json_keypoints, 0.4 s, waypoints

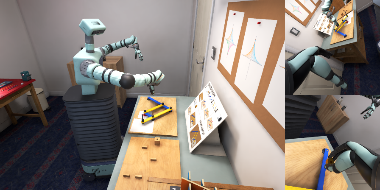R 493 -132 130, 1 1 -100, -19 98 0, 16, tips 13 23 105, 18 52 105, 3 52 105. L 420 369 273, 0 0 -100, -50 87 0, 81, tips 13 10 103, 18 -89 104, 3 -90 105. Base. Camera 344 -1304 734, 5 88 -46, 100 -8 -5
{"right": {"points": [491.9, -132.9, 249.7, 496.9, -149.7, 129.6, 490.0, -114.5, 129.8], "thumb": [12.7, 23.5, 104.6], "index": [17.7, 51.7, 104.6], "middle": [3.0, 52.4, 105.2]}, "left": {"points": [420.3, 368.6, 392.7, 395.2, 412.6, 272.9, 445.6, 325.6, 272.6], "thumb": [12.8, 10.3, 103.3], "index": [17.8, -89.0, 104.3], "middle": [3.4, -89.5, 105.2]}, "base": [0.0, 0.0, 0.000]}

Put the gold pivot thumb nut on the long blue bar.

{"right": {"points": [475.0, -67.3, 217.3, 485.4, -73.1, 97.4, 472.4, -55.0, 97.5], "thumb": [12.0, 37.6, 100.6], "index": [17.7, 46.0, 102.9], "middle": [3.7, 43.4, 101.2]}, "left": {"points": [420.3, 369.1, 392.6, 395.2, 413.0, 272.7, 445.6, 325.9, 272.5]}}
